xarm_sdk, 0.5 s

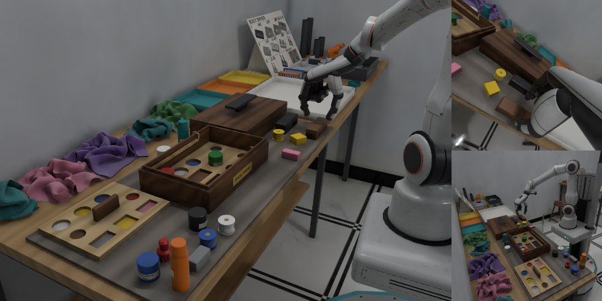R 396 -318 80, 0 1 -100, 100 -8 0, 32, tips 21 30 177, 21 104 178, 9 62 105, -14 57 94, -30 56 84. Camera 150 904 536, 38 -81 -44, -90 -43 1
arm.set_servo_cartesian([395.8, -318.1, 80.4, 179.9, -0.4, 85.6])
arm.set_gripper_position(200)
arm.move_thumb(21.1, 29.7, 176.7)
arm.move_index(21.0, 104.0, 178.0)
arm.move_middle(8.8, 62.1, 105.3)
arm.move_ring(-13.7, 57.4, 93.7)
arm.move_little(-30.5, 55.8, 84.2)

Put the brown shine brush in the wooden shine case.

arm.set_servo_cartesian([396.1, -318.3, 47.7, 179.8, -0.1, 85.5])
arm.set_gripper_position(199)
arm.move_thumb(21.2, 29.4, 176.7)
arm.move_index(20.8, 104.0, 177.9)
arm.move_middle(8.4, 61.3, 104.9)
arm.move_ring(-13.7, 57.5, 93.8)
arm.move_little(-30.3, 55.8, 84.2)
